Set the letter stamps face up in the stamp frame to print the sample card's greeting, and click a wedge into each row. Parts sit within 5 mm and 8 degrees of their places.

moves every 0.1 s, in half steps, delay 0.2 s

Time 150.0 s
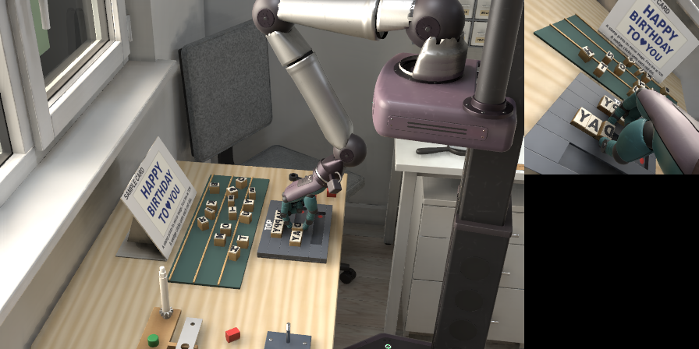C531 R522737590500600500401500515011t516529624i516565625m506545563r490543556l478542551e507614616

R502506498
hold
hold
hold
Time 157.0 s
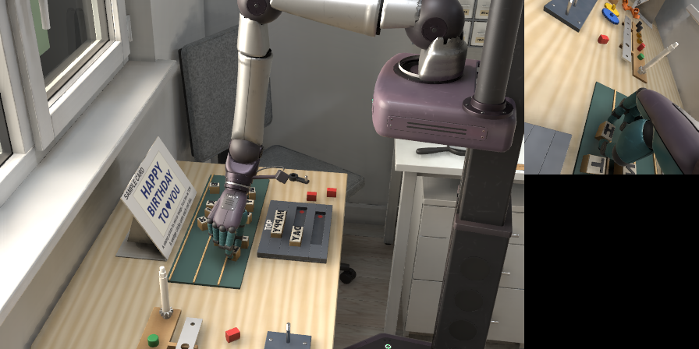C531 R483738568500600500462500407013t515528624i516568625m506543574r490540566l478540559e500599596

Rt500499500i500499500
Rt501504499i501496499
Rt501509497i501491497m500500497r500500497l501500498
Rt501514496i501487496
Rm500500497r500500497l501500497
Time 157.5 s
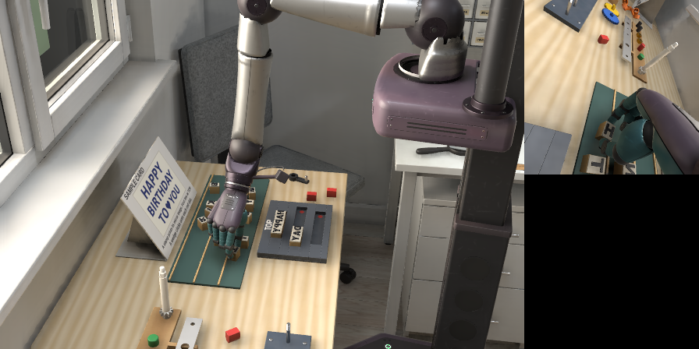C531 R483738568500600500462500407011t515529624i516566625m506543573r490540565l479540559e500599596

Ri502488497m500500497r500500497
Rm500500497r500500497l500500498
Rm500500497l500500498
Rm500500497r500500497l500500498
hold
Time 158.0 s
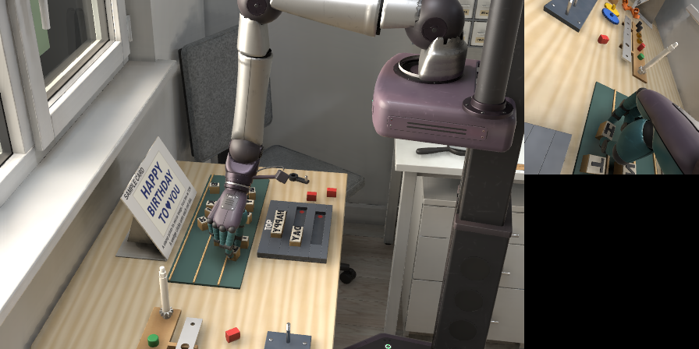C531 R483738568500600500462500407010t515530624i515566625m506543569r490540561l479540556e500599596

Rm500500497r500501497l500501498
R502490500
R502482500
R502468500m500501498r500501499l500501498
R504456501
